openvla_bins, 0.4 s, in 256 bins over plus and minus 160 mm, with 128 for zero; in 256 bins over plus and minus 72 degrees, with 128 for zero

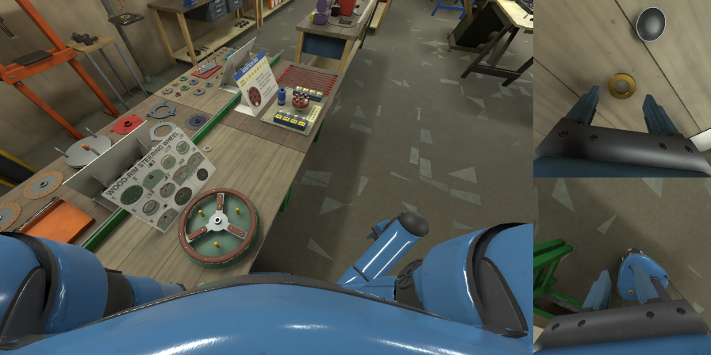R 437 264 722, 0 56 83, 35 78 -52, 40. L -586 415 678, 0 55 83, -23 -81 54, 74. Base. Camera 848, 0 -55 -83

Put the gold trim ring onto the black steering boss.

128 128 128 128 128 128 110 126 141 147 128 128 128 200 128 128 128
